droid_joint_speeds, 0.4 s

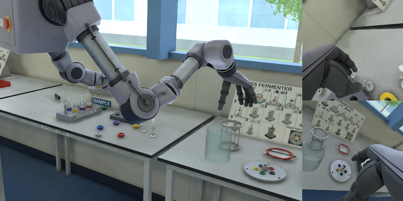R joints 18 28 105 24 -85 11, 551 -419 1104, 0 0 -100, 100 -9 0, 96, tips 15 -12 123, 26 105 124, 5 106 125, -16 106 122, -40 102 103. L joints 30 0 53 7 -42 -11, 654 256 884, 7 -1 -100, -99 13 -7, 24, tips 14 -27 124, 22 -67 125, 5 -66 125, -11 -40 66, -27 -38 60. Torso joints 609. Base. Camera -370 -1117 1425, 60 76 -27, 79 -61 3

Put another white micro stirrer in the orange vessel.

[0.00, 0.00, 0.00, 0.00, 0.00, 0.00, 0.00, 0.000, 0.000, 0.000, 0.000, 0.000, 0.000, 0.000, 0.000, 0.000, 0.000, 0.000, 0.000, 0.000, 0.000, 0.000, 0.00, 0.00, 0.01, 0.00, 0.00, 0.00, 0.85, 0.002, -0.013, 0.000, -0.003, 0.015, 0.000, 0.000, 0.013, 0.000, 0.000, 0.000, 0.000, 0.000, 0.000, 0.000, 0.000, 0.000, 0.000, 0.000]
